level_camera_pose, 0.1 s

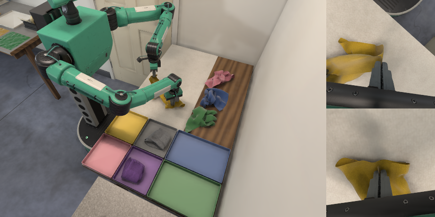R 64 999 822, 0 100 0, -93 0 -36, 2. L -61 897 993, 0 100 0, -5 0 100, 2. Base. Camera 1013, 0 79 61, 100 0 0
R516750455500600500407500464002 L485724498500600500495500600002 B500500500

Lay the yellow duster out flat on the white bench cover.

R516750456500600500407500464000 L485724498500600500495500600001
